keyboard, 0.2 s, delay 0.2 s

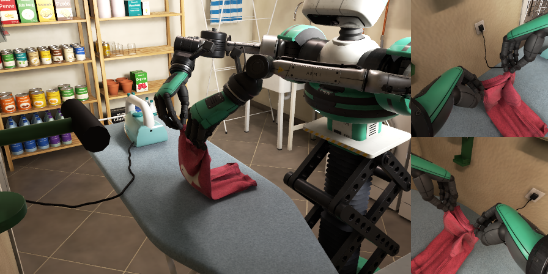R -70 335 899, 24 93 -28, -71 -2 -70, 0, tips 16 43 122, 22 57 125, 5 55 124, -12 51 122, -28 53 109. L -13 337 806, -10 93 34, 97 1 26, 0, tips 16 -45 122, 21 -58 125, 4 -54 124, -12 -52 121, -28 -54 109. Base. Camera 1388, -1 38 92, 100 2 0

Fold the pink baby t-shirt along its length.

R> r1 w1 L> d1 r2 w1
